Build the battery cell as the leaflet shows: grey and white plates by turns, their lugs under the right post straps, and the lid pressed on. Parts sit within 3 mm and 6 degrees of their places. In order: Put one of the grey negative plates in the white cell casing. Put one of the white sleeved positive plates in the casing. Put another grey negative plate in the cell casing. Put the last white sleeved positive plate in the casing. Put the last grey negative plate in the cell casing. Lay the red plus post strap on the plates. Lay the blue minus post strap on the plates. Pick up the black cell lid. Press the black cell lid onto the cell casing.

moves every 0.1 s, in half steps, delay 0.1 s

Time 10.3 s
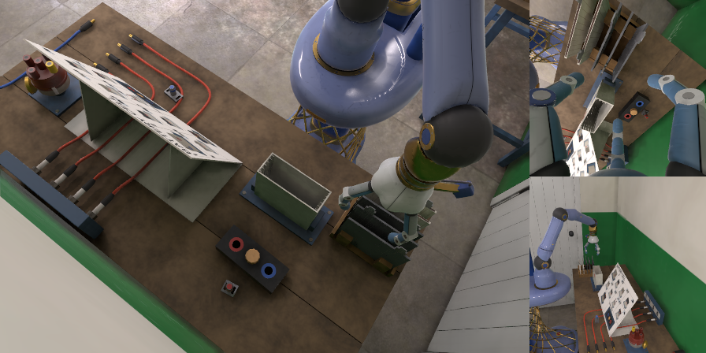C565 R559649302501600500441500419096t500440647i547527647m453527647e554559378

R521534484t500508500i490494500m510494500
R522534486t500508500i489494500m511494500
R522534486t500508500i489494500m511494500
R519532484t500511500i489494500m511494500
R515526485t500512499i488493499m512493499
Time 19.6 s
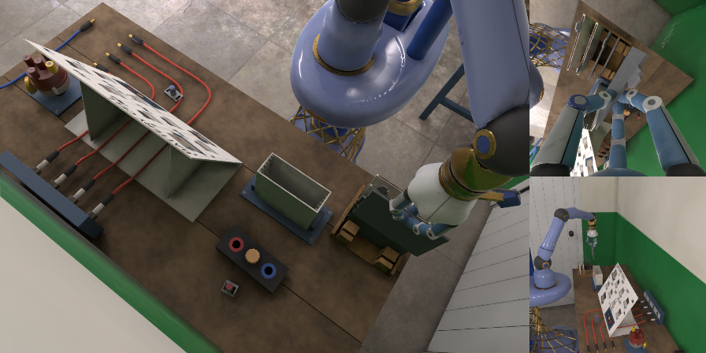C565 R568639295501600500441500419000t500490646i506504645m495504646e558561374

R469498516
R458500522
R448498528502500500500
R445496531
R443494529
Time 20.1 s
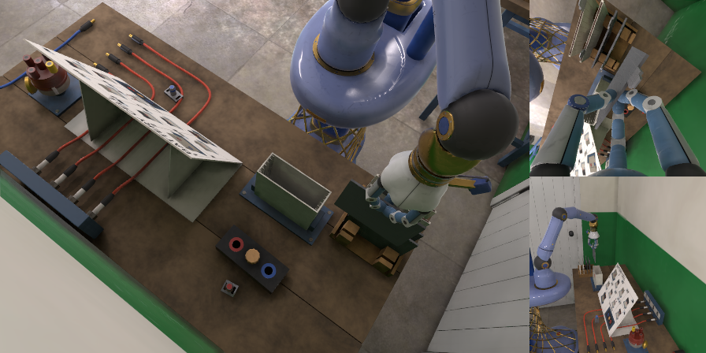C565 R557640301501600500441501419000t500490646i506504645m495504646e555559379

R441494530
R441496532
R441498534502500500500
R441496532
R439496530
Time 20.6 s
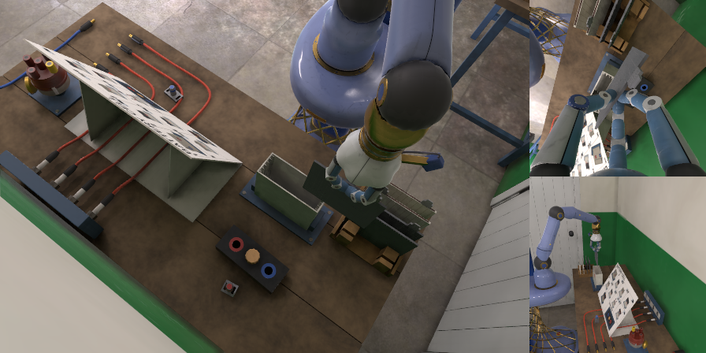C565 R542639309502600500441501419000t500490646i506504645m495504646e552556386

R441496530
R441496530
R446502527502500500500
R456508523
R467510519
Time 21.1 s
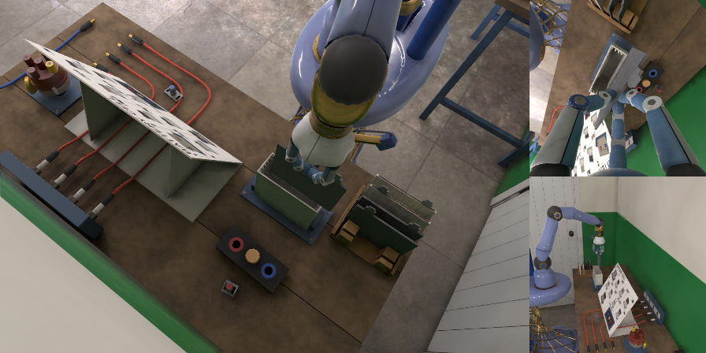C565 R527639317502600501441502419000t500490646i506504645m495504646e550554391

R476506515
R489502508
hold
R500498500
hold
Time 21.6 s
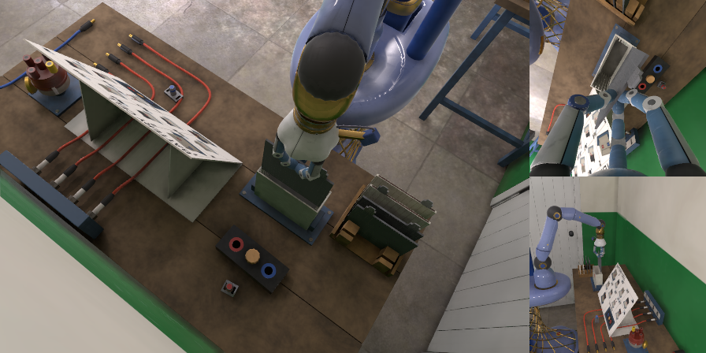C565 R522641319502600501441502419000t500490646i506504645m495504646e548554392

hold
hold
R500498500
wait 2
R500500502
R498504502500500498500
R498506502
R500506502
R502506502
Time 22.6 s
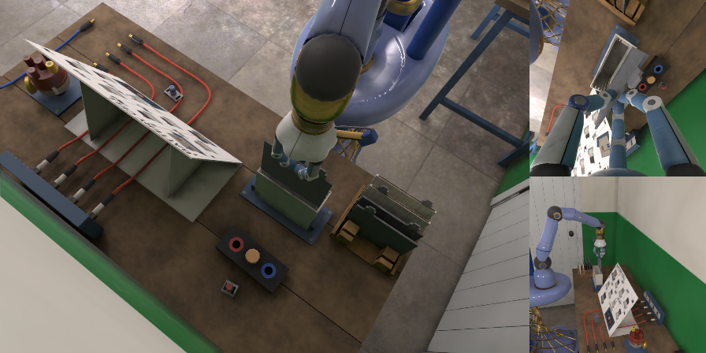C565 R522642319503600501441502419000t500490646i506504645m495504646e548554391

R500508502
R498508502
R500508502
R500508502
R500510500
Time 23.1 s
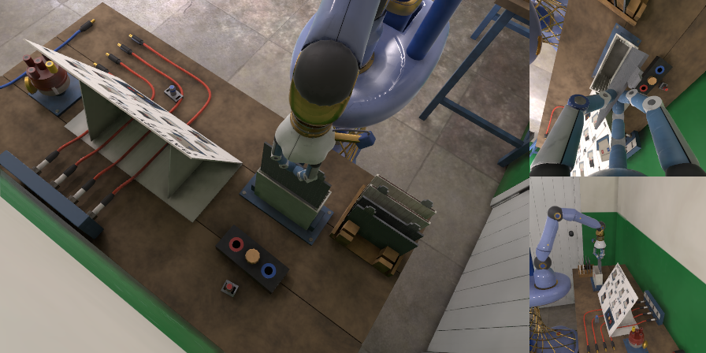C565 R522645320503600501441502419000t500490646i506504645m495504646e548555391

R500510500
R500510500
R500508502
R500508502
R500508502
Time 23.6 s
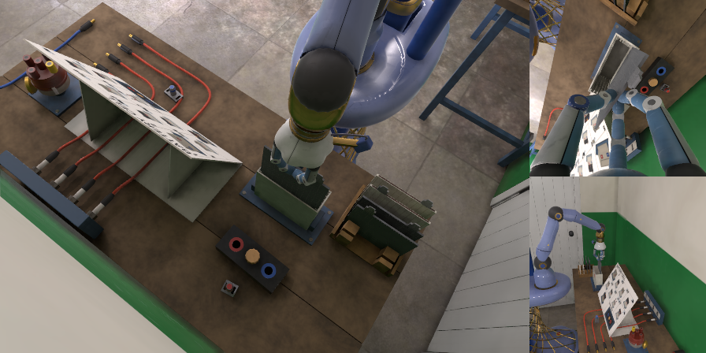C565 R522648320503600501441502419000t500490646i506504645m495504646e547555390

R500510500
R500510500
R500510500
R500508502
R500510502
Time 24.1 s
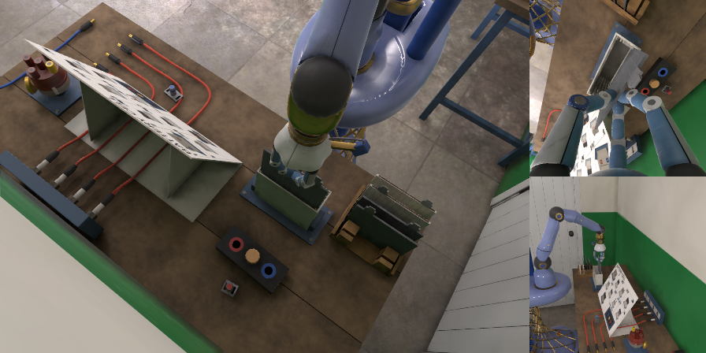C565 R522651320503600501441502419000t500490646i506504645m495504646e547555389

R498510500
R498510500
R500508500
R500508500
R500510500
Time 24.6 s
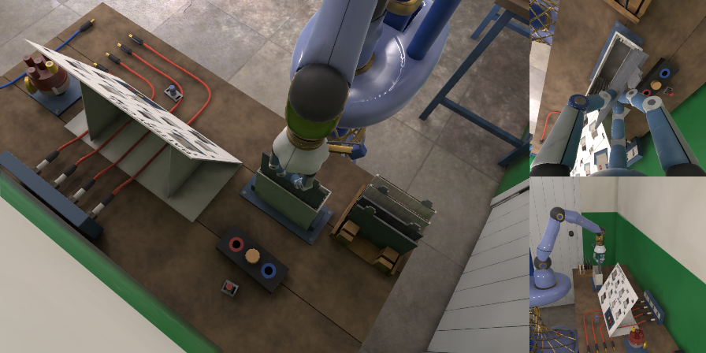C565 R522654320503600501441502419000t500490646i506504645m495504646e546556388

R500510500
R500510500
R500510502
R500508502
R500508500
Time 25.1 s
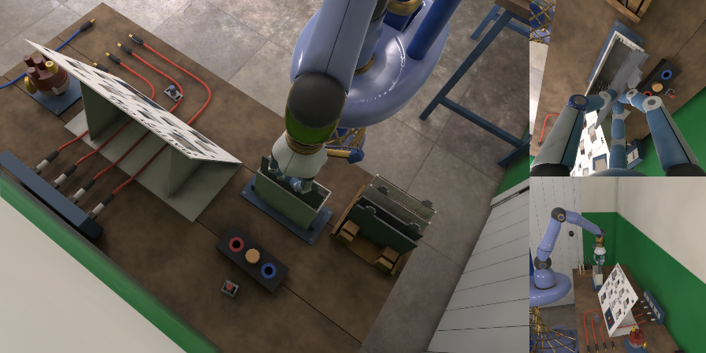C565 R522658320503600501441502419000t500490646i506504645m495504646e546557387

R500510500
R500510500
R500508500
R500508500
R500510500
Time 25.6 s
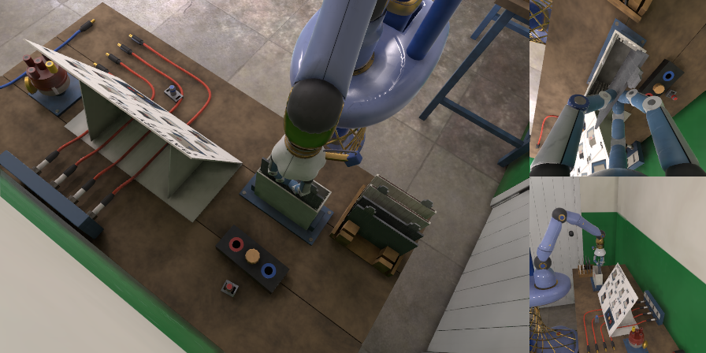C565 R522661320503600501441502419000t500490646i505504645m495504646e545557386

R500510502
R502510502
R500508502
R500508500
R500510502
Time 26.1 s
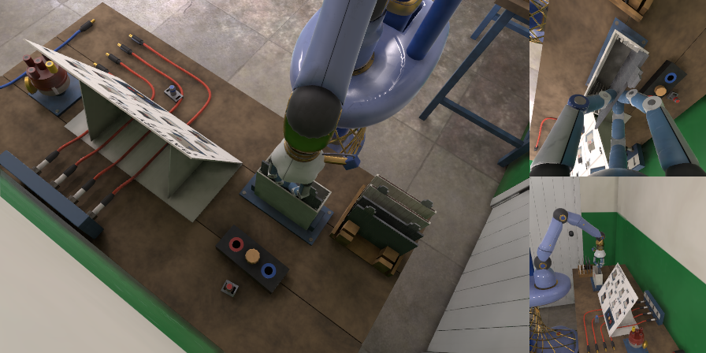C565 R522664320503600501441502419000t500490646i505504645m495504646e544558384

R500510502
R500508502
R500504500
hold
hold
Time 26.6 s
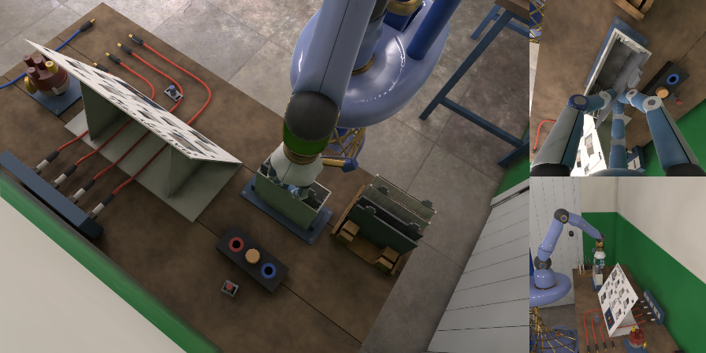C565 R522666320503600501441502419000t500490646i505504645m495504646e544559383

hold
hold
R500500502t500518489i479487483m520487483
Rt500508494i490493492m509493491
Rt500495499i506502499m493502499
Rt500489500i513506501m487506501
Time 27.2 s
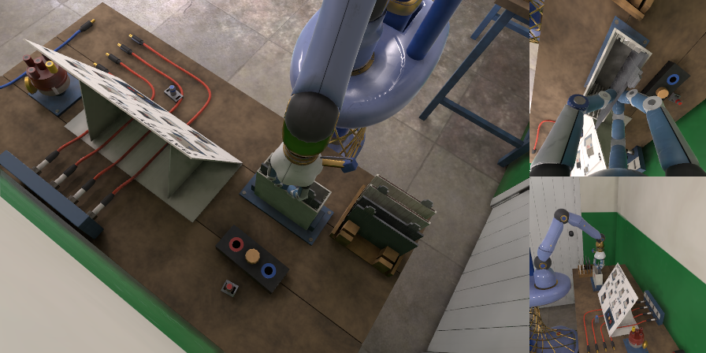C565 R522667320503600501441502419001t500489646i506504645m495504645e544559383

Rt500489501
Ri510505502m490505502
Rt500498501i504502501m496502501
hold
hold
